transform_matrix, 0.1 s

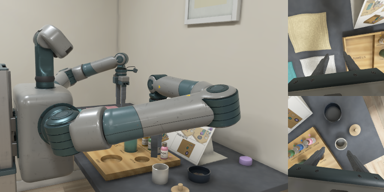R 444 -122 922, 1 1 -100, -65 -76 -1, 94. L 540 453 980, 0 1 -100, -1 -100 -1, 60. Base. Camera -102 -1007 1324, 47 86 -18, 88 -47 3
right matrix: 0.764 -0.645 0.006 0.444 -0.645 -0.764 0.005 -0.122 0.001 -0.008 -1.000 0.922; gripper: 0.094
left matrix: 1.000 -0.005 -0.002 0.540 -0.005 -1.000 0.005 0.453 -0.002 -0.005 -1.000 0.980; gripper: 0.060
base: 0.000 0.000 0.000

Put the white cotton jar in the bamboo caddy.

right matrix: 0.764 -0.645 0.008 0.443 -0.645 -0.764 -0.004 -0.149 0.009 -0.002 -1.000 0.900; gripper: 0.097
left matrix: 1.000 -0.006 -0.003 0.540 -0.006 -1.000 0.006 0.453 -0.003 -0.006 -1.000 0.980
